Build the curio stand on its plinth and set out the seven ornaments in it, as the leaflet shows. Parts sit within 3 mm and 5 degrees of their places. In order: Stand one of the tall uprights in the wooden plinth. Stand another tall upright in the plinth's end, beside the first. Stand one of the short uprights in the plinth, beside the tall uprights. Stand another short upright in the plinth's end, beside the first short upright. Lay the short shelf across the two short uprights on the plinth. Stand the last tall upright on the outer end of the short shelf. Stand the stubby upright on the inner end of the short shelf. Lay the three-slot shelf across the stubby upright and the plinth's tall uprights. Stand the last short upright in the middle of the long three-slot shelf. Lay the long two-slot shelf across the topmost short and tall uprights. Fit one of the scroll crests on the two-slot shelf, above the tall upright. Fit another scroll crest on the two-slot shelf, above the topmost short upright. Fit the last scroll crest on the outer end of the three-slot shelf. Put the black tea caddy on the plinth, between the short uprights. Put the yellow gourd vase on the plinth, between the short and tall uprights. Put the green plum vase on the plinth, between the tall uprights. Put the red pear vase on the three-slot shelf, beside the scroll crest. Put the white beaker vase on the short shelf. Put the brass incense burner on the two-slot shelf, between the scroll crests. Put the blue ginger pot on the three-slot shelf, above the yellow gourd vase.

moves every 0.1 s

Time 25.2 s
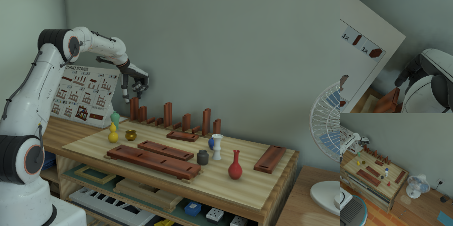C516 R456589616503600506553493584043t522522677i522611678m509562606r486557594l470556585e418517481

R500503499
hold
hold
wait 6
R501499498t500501500i500499500
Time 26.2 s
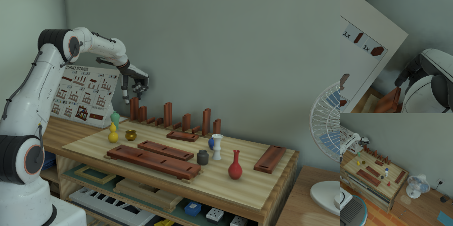C516 R456590616503600506554493584043t522522677i522611678m509562606r486557594l470556585e418517481

R501501497500499499500i500498500
R502501497t500504500i500497500m500500499r500500499
R502501498t500501500i500499500r500500499
Rr500500501
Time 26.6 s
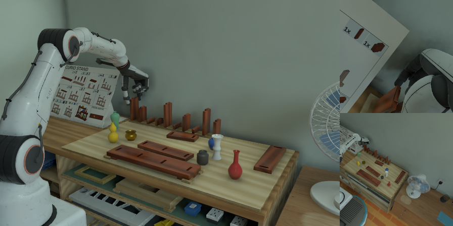C516 R456590616504600506553493585039t522525677i522609678m509562605r486557593l470556585e418517481

Rr500500501
hold
hold
Rt500506500i500496500
hold
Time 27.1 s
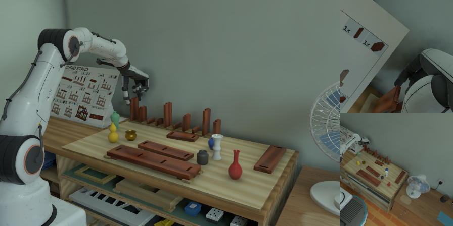C516 R456591616503600506553493585036t522527677i522607678m509562605r486557594l470556585e419517481

Rt500506500i500496500
Rt500505500i500496500
Rt499500500
Rt500505499i500495500r500500499
Rt501518496i501483497m500500497r500500496l500500497
